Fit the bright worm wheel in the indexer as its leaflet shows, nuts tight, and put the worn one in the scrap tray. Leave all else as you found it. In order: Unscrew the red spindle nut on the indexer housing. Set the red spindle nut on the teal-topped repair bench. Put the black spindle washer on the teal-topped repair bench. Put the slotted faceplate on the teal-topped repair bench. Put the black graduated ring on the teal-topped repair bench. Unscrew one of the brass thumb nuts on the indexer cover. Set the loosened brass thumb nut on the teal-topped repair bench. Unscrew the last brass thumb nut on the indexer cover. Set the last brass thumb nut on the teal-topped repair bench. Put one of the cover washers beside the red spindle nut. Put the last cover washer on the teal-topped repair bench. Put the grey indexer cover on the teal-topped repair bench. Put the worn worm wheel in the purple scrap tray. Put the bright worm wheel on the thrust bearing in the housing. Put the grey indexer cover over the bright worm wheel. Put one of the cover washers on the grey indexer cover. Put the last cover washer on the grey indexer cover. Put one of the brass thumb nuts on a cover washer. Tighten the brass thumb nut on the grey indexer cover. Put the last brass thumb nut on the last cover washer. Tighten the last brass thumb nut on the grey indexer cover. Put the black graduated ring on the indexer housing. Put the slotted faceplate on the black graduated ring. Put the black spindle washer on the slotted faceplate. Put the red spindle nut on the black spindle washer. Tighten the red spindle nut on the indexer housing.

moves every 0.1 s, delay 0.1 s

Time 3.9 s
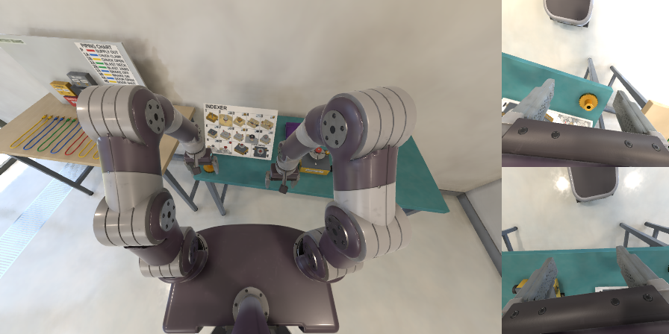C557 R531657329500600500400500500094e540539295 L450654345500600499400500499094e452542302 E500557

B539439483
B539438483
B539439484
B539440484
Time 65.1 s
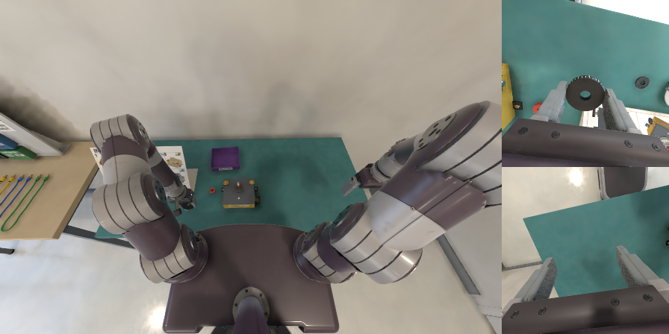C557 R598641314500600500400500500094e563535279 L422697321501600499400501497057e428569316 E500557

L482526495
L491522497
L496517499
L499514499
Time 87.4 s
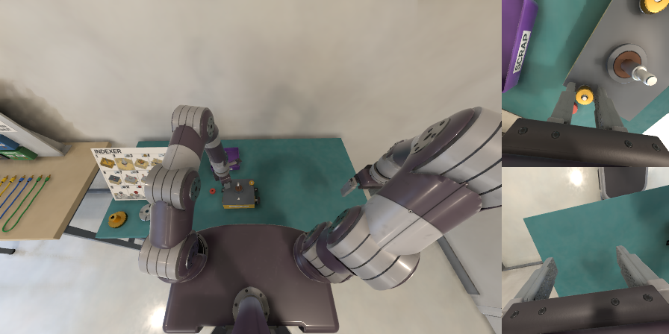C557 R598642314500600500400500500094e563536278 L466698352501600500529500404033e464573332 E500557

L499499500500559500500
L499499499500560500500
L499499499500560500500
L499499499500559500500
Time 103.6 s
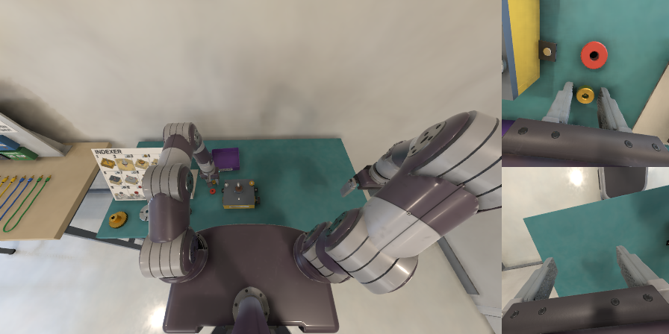C557 R598643314500600500400500500094e563537278 L445714363500600499400500497040e448592338 E500557

L501478498500518500500
L504472498500539500503
L512466497500550500500
L522462495499553500494
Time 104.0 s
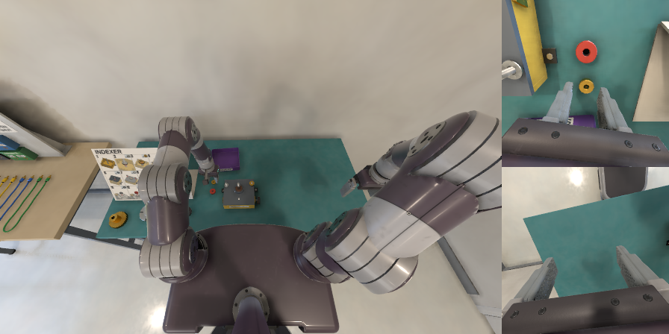C557 R598643314500600500400500500094e563537278 L446705362500600500403500525044e449584335 E500557

L531462493499553501500
L538464492500553500500
L543469491500553500500
L546473490499554500500
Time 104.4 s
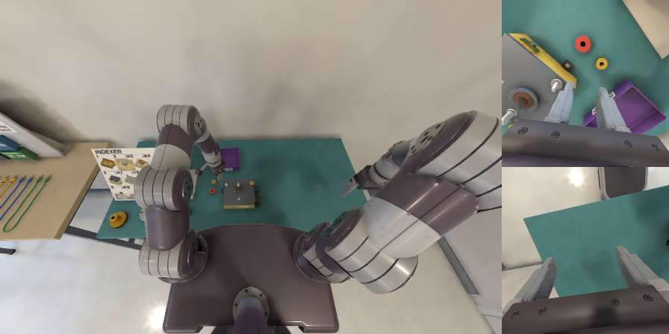C557 R598643314500600500400500500094e563537278 L458690360499600500450499586038e458570329 E500557

L549479490499554500500
L550485490499553500500
L552494489499553500500
L551503489500553499500
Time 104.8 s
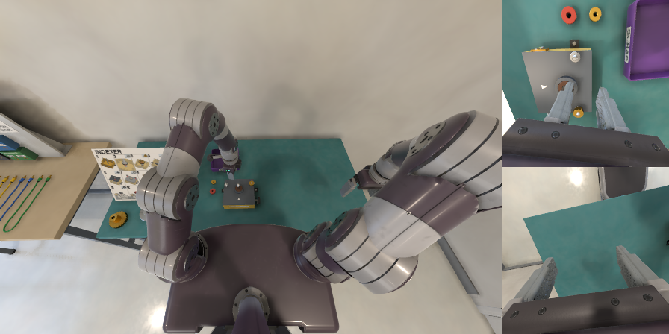C557 R598643314500600500400500500094e562538278 L479680357498600500528500596038e471563323 E500557

L544514490500553499500
L533523493500553499500
L519526495500553499500
L509525497500551499500
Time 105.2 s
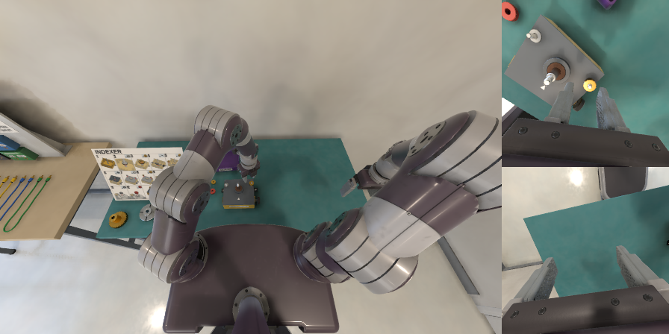C557 R598643314500600500400500500094e562538279 L497686354499600501588501547038e483568322 E500557

L503522498500535499500
L500518499500514499500
L499514499
L499511499
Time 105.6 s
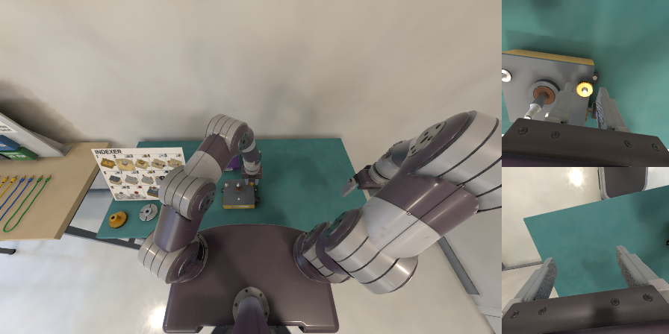C557 R598643314500600500400500500094e562537278 L500695353500600500600500497038e486576324 E500557

L499507499501500500500
L499504499
hold
hold
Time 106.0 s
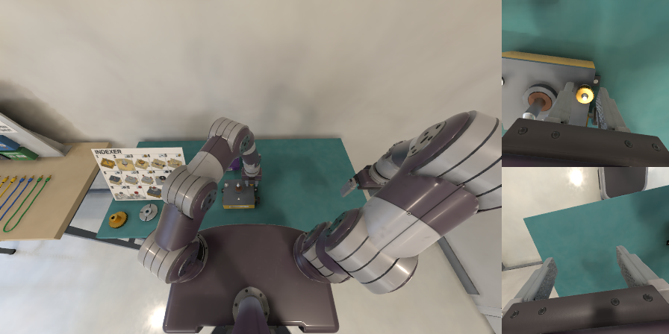C557 R598643314500600500400500500094e562537278 L500699353500600501600500497038e486579325 E500557

hold
L499500499500500500462
hold
hold
hold
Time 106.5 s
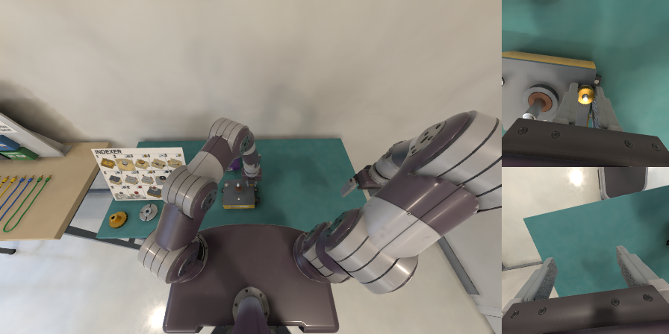C557 R598643314500600500400500500094e562537278 L500699353500600501600500497025e486579325 E500557

L500499500500491499500
L500499500500468499500
L500499500500448500500
L500499500500441499500
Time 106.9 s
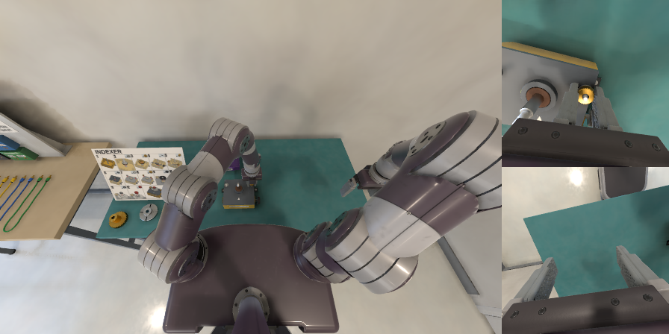C557 R598643314500600500400500500094e562538279 L500699353500600500598500518025e486579326 E500557

L500499500500440499500
L500499499500440500500
L500499499500440500500
L499499499500440499500
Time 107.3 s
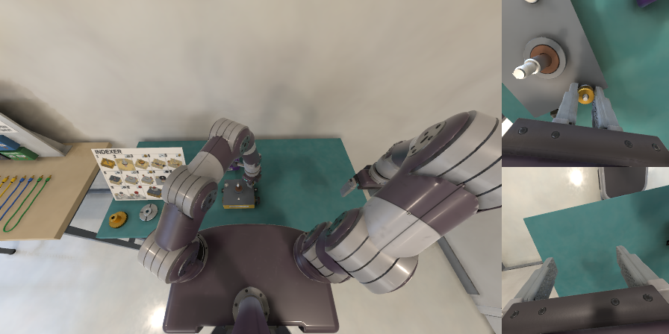C557 R598643314500600500400500500094e562538279 L500699353499600500548501588025e487580325 E500557

L499499499500440499500
L499499499500440500500
L499499498500440500500
L499499498500441500500
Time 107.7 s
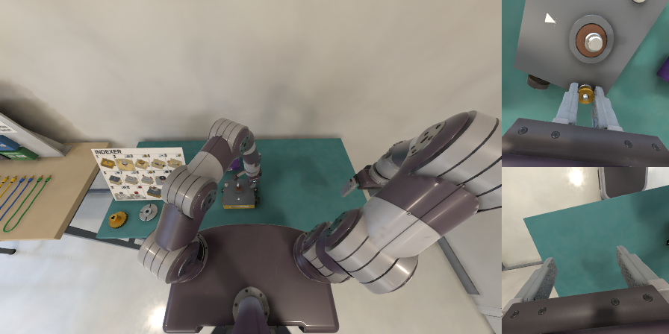C557 R598643314500600500400500500094e562537278 L500699353499600499461500592025e486580325 E500557

L500499498500441500500
L500499498500440500500
L500499498500440499500
L500499498500440499500
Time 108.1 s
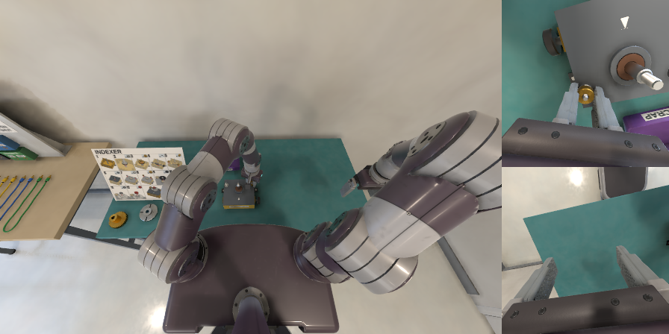C557 R598643314500600500400500500094e563537278 L500699353499600499404500527025e486580325 E500557

L500499498500441499500
L501499498500440499500
L501499498500440499500
L501499498500440499500
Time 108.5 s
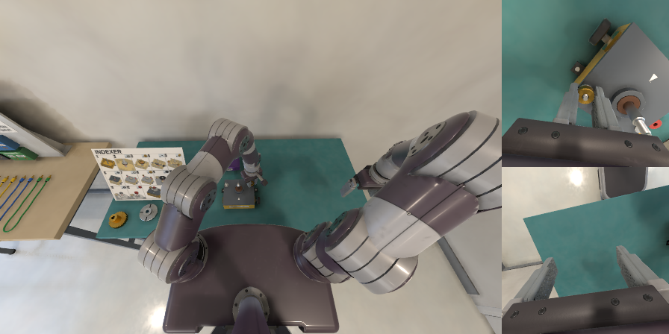C557 R598643314500600500400500500094e563537278 L500699353500600499419499442025e486580325 E500557

L501499498500441499500
L501499498501441499500
L501499498501440499500
L501499499500441499500
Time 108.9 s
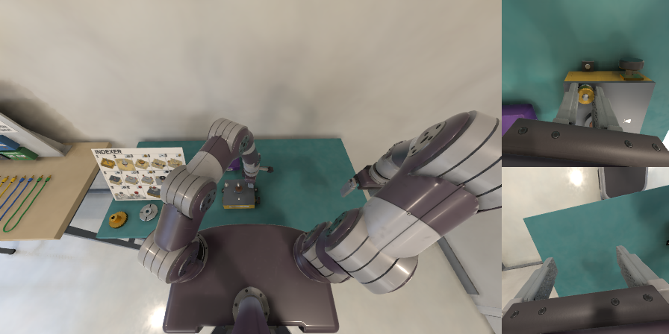C557 R598643314500600500400500500094e563537278 L500699353500600500495500400025e486579325 E500557

L501499499500450499500
L501499499501472499500
hold
hold
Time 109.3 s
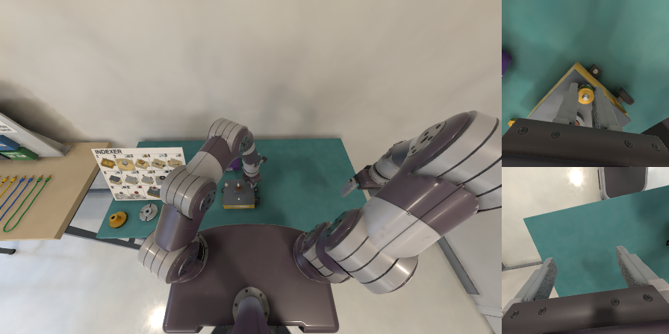C557 R598643314500600500400500500094e563537278 L500699353500600500559500419025e486579325 E500557

hold
L500499499500500500500
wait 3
L500499499500501500514
L500499499500501500508
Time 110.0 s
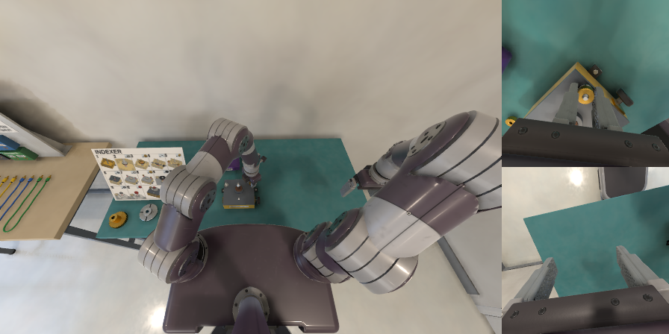C557 R598643314500600500400500500094e562537278 L500699353500600500560500420025e486579325 E500557

hold
L499499499500500500500
L498499499500506500500
L499499499500528500500
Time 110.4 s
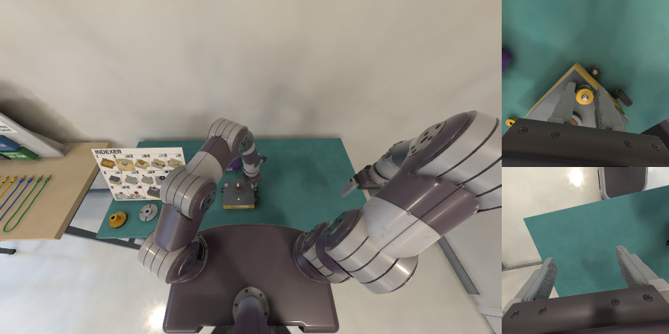C557 R598643314500600500400500500094e562537278 L500699353500600500560500420033e486579325 E500557

L500499499500549500500
L500499499500558500500
L500499499500559500500
L500499499500560500500
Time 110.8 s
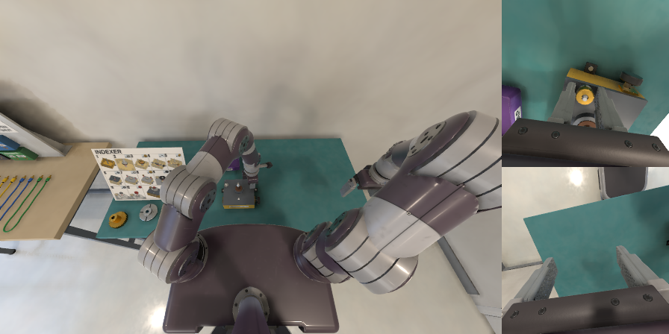C557 R598643314500600500400500500094e562537278 L500699353500600500503500400033e486579325 E500557

L499500499500560500500
L499500499500559500500
L499499499500559500500
L499499499500559500500
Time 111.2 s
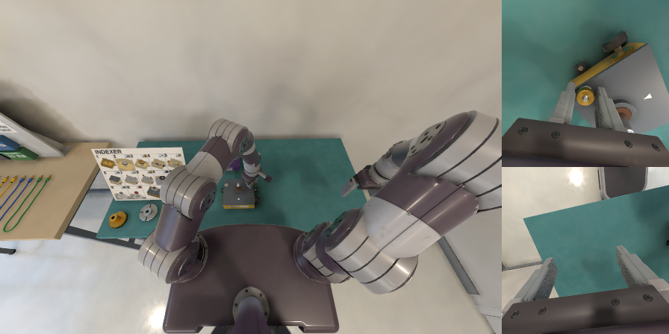C557 R598643314500600500400500500094e562537278 L500699353500600499424499435033e486580325 E500557

L499499499500559500500
L499499499500560500500
L499499499500560500500
L499499499500560500500
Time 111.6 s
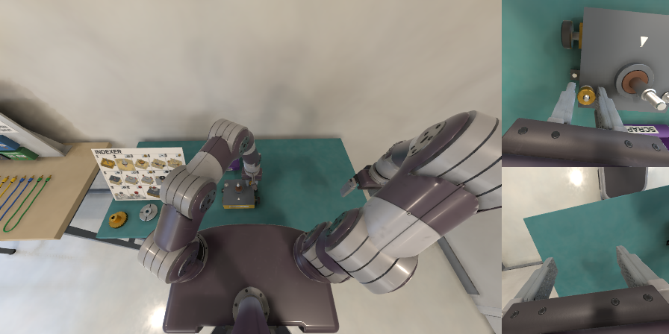C557 R598643314500600500400500500094e562537278 L500699353500600499402500519033e486580325 E500557

L499499499500559500500
L499499499501559500500
L499499500501559500500
L499499499500560500500
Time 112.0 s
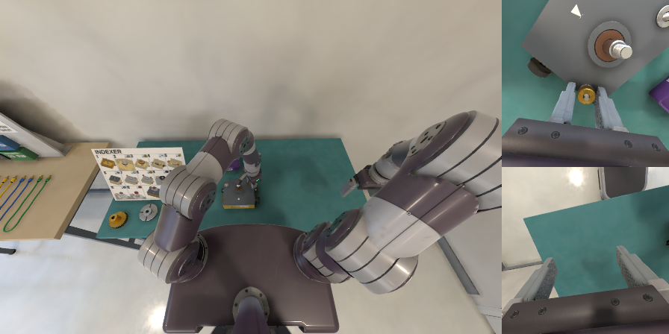C557 R598643314500600500400500500094e562537278 L500699353500600500453500588033e486580325 E500557

L498500499500560501500
L499500499501560500500
L499499499500559500500
L499499499500559500500
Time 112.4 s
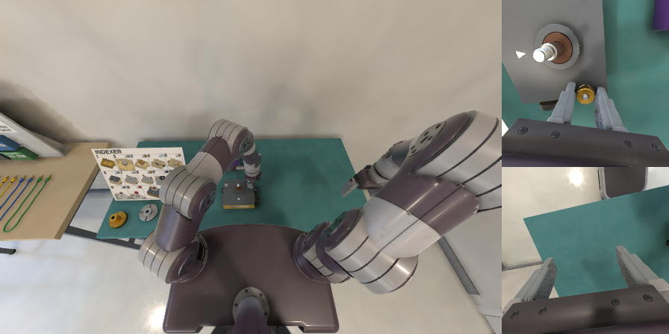C557 R598643314500600500400500500094e562538278 L500699353500600500540500592033e486580325 E500557

L499499500501560500500
L499499500501560500500
L499499499500554500490
L499499499500532500500
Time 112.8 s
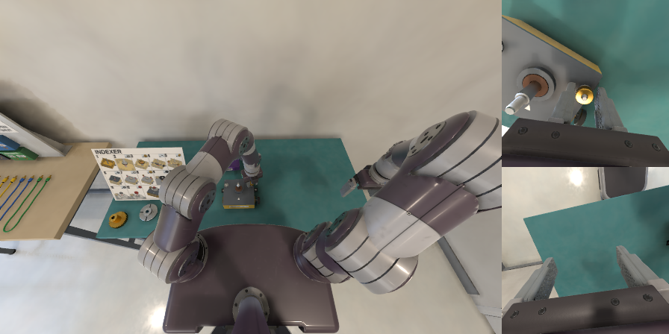C557 R598643314500600500400500500094e562537278 L500699353500600501597500526033e486579324 E500557

L499499499
L500499499501501500500
L500499499500495500500
L500499499500473499500
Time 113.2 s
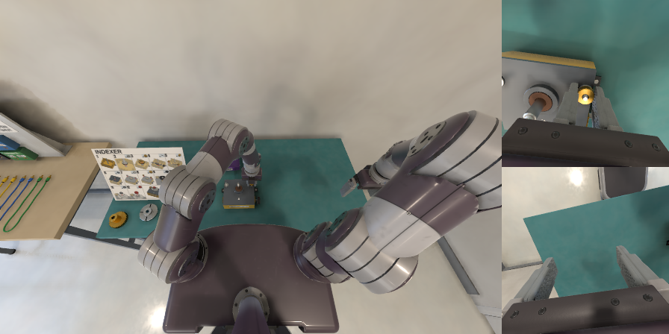C557 R598643314500600500400500500094e563538278 L500699353500600500600500498025e486579324 E500557

L500499499500451499500
L500499499500441500500
L500499499500440500500
L500499499500439499500
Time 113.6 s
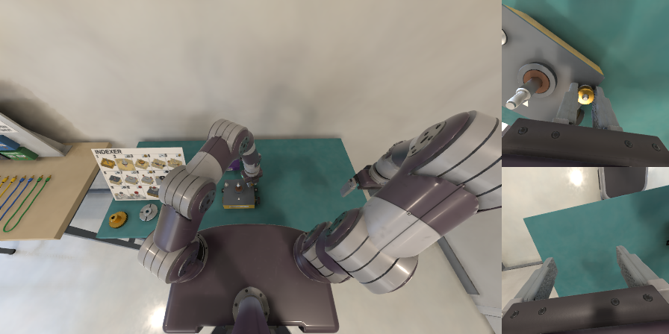C557 R598643314500600500400500500094e562538278 L500699353499600500584500554025e486580324 E500557

L500499499500440499500
L500499499500440500500
L500499499500440500500
L500499499500440499500
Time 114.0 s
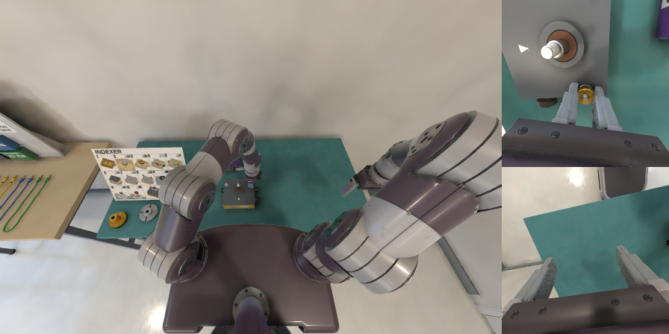C557 R598643314500600500400500500094e562538278 L500699353499600500510500600025e486580324 E500557

L500499499500440499500
L500499499500440499500
L500499498500440499500
L500499498500440499500
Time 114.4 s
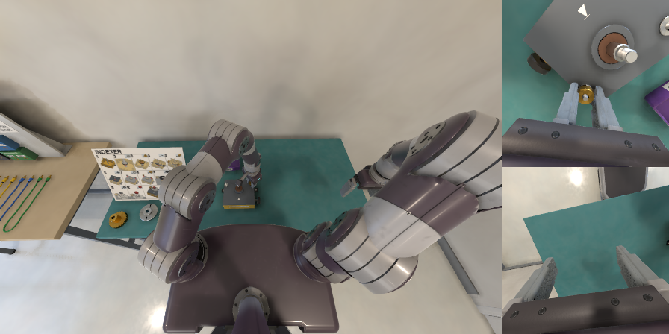C557 R598643314500600500400500500094e563538278 L500699353499600500428500570025e486580324 E500557

L500499498499440499500
L500499498499440499500
L500499498500441499500
L500499498500441499500
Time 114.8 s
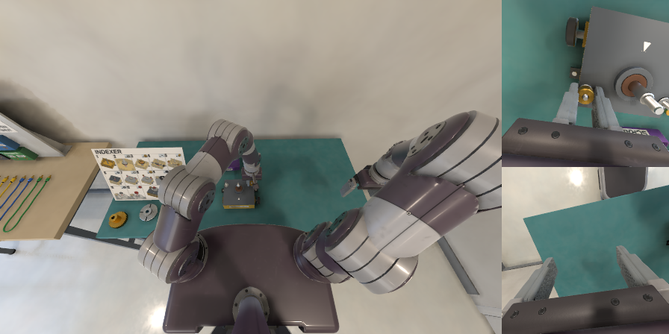C557 R598643314500600500400500500094e563537278 L500699353500600499401500486025e486580324 E500557

L500499498500440499500
L501499498500440499500
L501499499500440499500
L501499499500440499500
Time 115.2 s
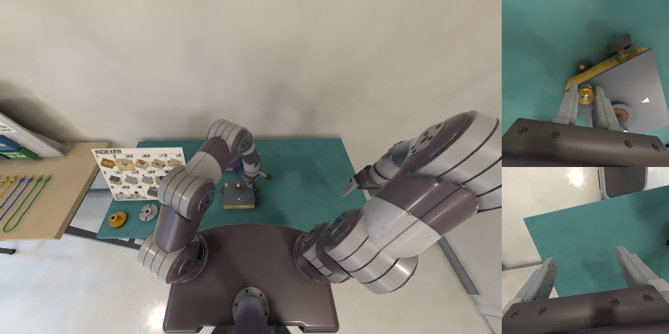C557 R598643314500600500400500500094e563537278 L500699353500600500448500415025e486579324 E500557

L501499499500440499500
L501499499500440499500
L501499499500446499500
L501499499500467499500
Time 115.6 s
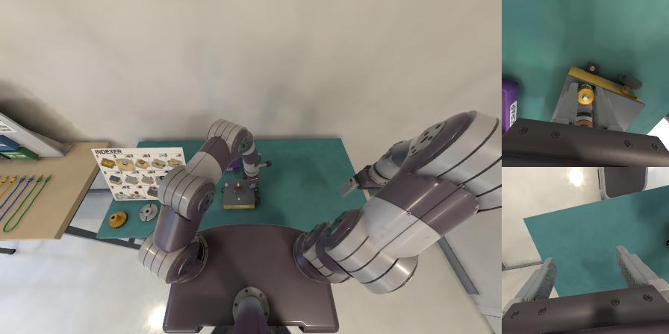C557 R598643314500600500400500500094e563537278 L500699353500600500534500406025e486579324 E500557

hold
hold
L500499499500500500500
hold
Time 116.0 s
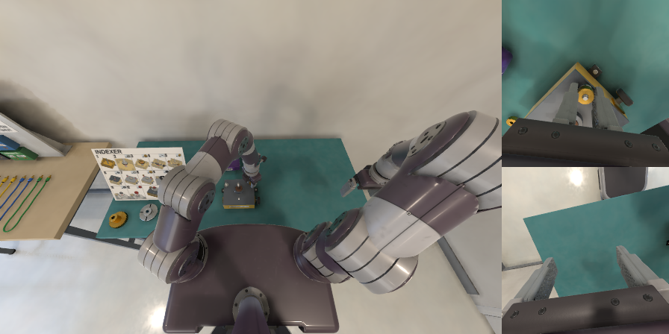C557 R598643314500600500400500500094e563538278 L500699353500600500560500420025e486579324 E500557

hold
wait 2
L499499499500500500500
hold
hold
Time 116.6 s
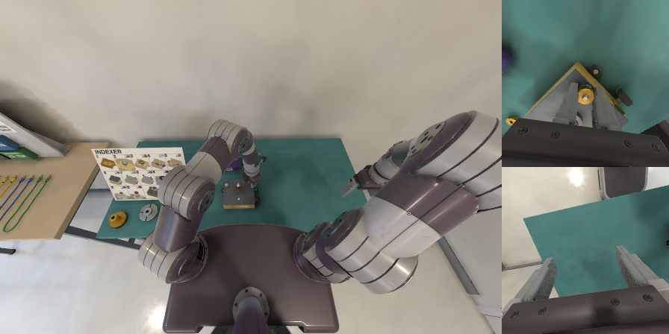C557 R598643314500600500400500500094e562538278 L500699353500600500561500420025e486579324 E500557

hold
L499499499500500500508
hold
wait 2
L500499499500508499500
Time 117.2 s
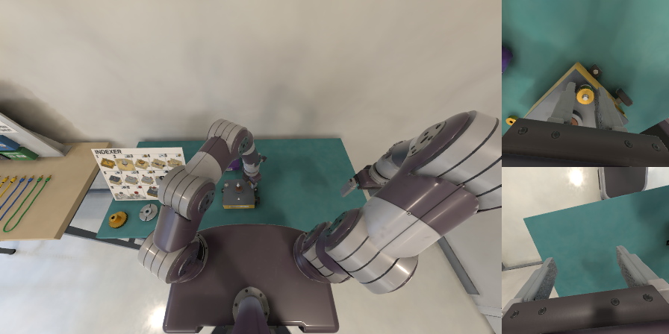C557 R598643314500600500400500500094e562537278 L500699353500600500561500420033e485579324 E500557

L500499499500531499500
L500500499501551500500
L500500499501558500500
L499499499500559500500
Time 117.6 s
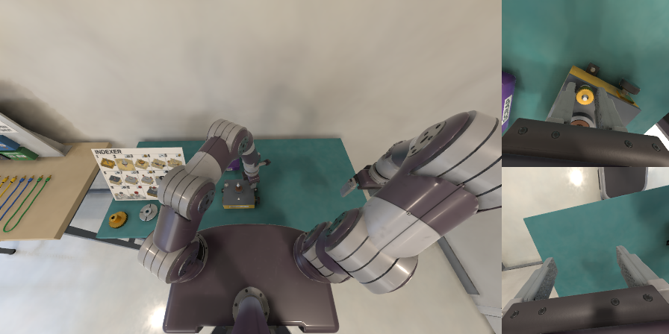C557 R598643314500600500400500500094e562537278 L500699353500600500523500403033e485580324 E500557

L499499499500560500500
L499499499500560500500
L499499499500559500500
L499499499500560500500
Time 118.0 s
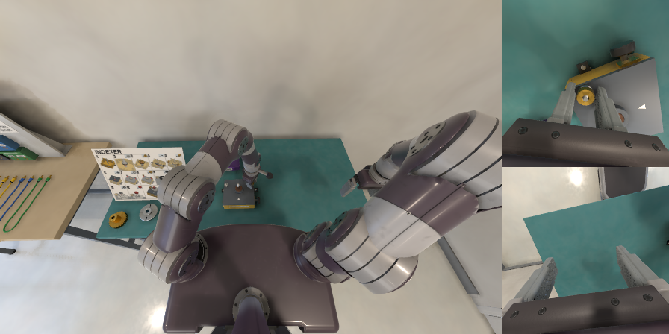C557 R598643314500600500400500500094e562538278 L500699353501600500439500421033e485580324 E500557

L499499499500560500500
L499499499500560500500
L499499499501559500500
L499499499501559500500
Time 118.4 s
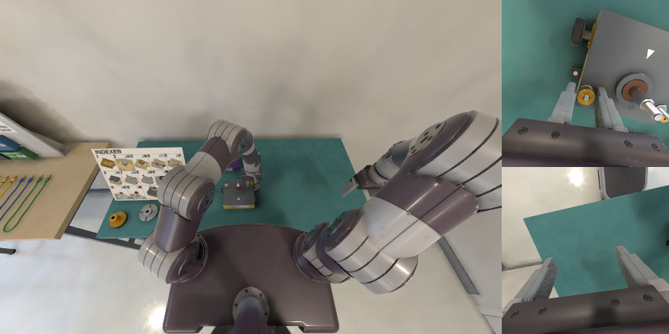C557 R598643314500600500400500500094e562537278 L500699353500600499400500499033e485580324 E500557

L499499499500560501500
L499499499500560501500
L499500499500559500500
L499500499500560500500
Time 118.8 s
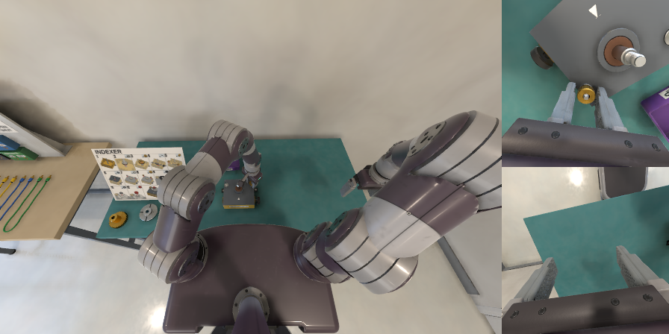C557 R598643314500600500400500500094e562538278 L500699353499600499437500577033e486580324 E500557

L498499499501560500500
L499499499501560500500
L499499499500560500500
L499499499500559501500
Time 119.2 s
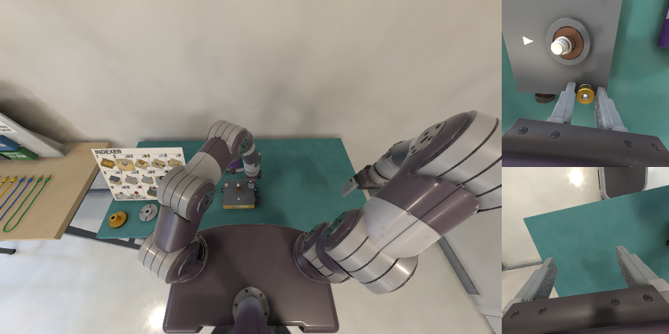C557 R598643314500600500400500500094e562537278 L500699353500600500521500598033e485580324 E500557

L499499499501559500500
L499499499501560500500
L499499499500559500500
L499499499500552500489
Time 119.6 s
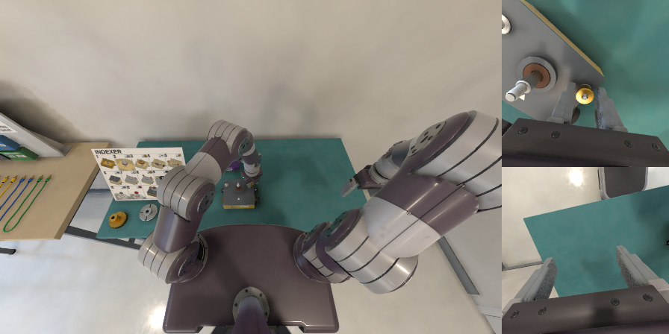C557 R598643314500600500400500500094e562538278 L500699353500600501589500545033e485580324 E500557

L499499499501530500500
hold
L500499499500501500500
L500499499500492500500
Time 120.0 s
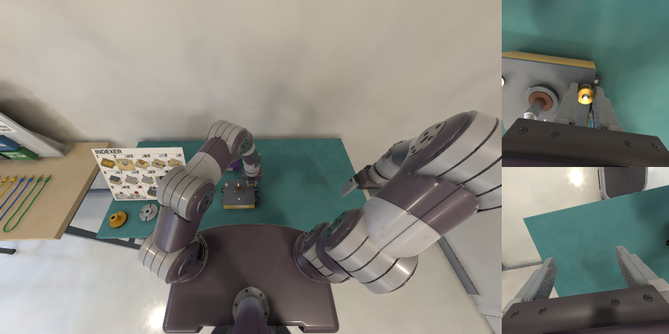C557 R598643314500600500400500500094e563538278 L500699353500600501600500497025e486580324 E500557

L500499499500470499500
L500499499500450499500
L500499499500440500500
L500499499500440500500
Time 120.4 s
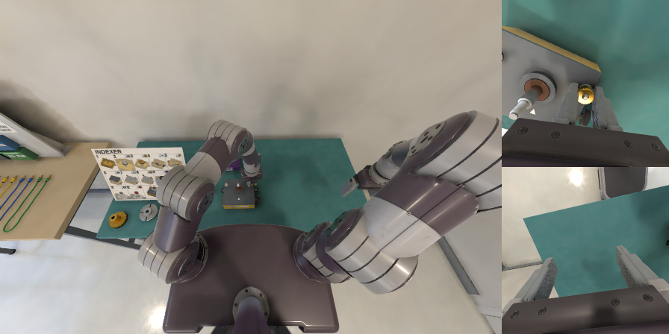C557 R598643314500600500400500500094e562538278 L500699353500600500593500537025e486580324 E500557

L500499499500440499500
L500499499500439499500
L499499499500440500500
L499499499500441500500
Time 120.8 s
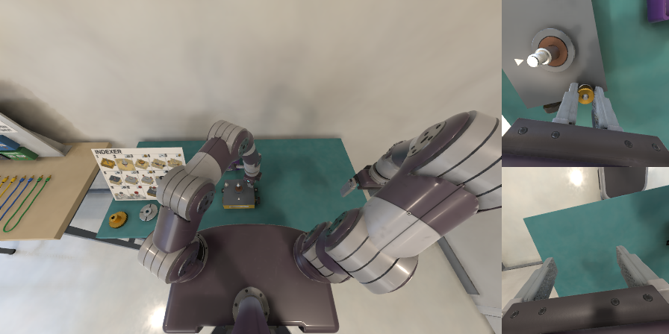C557 R598643314500600500400500500094e562538278 L500699353499600500529500596025e486580324 E500557

L499499499500440499500
L500499498500440499500
L500499498500440499500
L500499498500440499500
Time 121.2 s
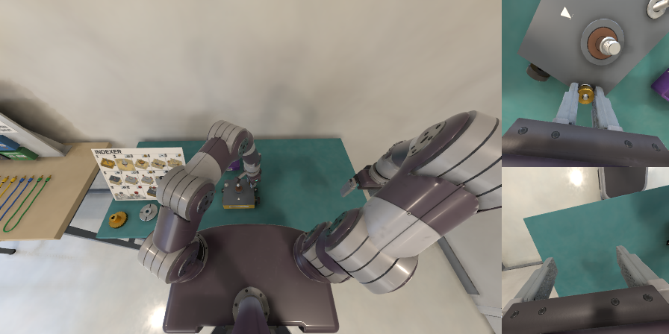C557 R598643314500600500400500500094e562537278 L500699353499600500443500582025e486580324 E500557

L500499498500440499500
L500499498500441499500
L500499498499441499500
L500499498499440499500
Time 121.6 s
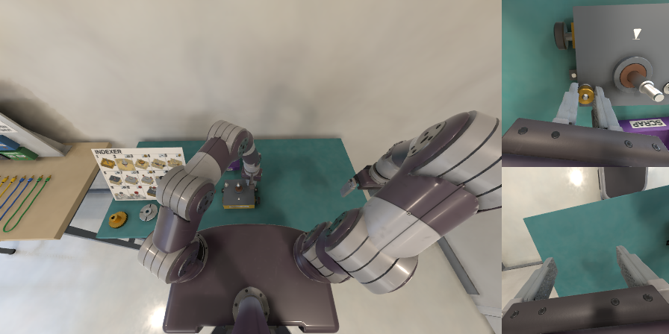C557 R598643314500600500400500500094e562537278 L500699353500600500400500507025e485580323 E500557

L500499498500440499500
L500499498500440499500
L501499498500441499500
L501499498500441499500
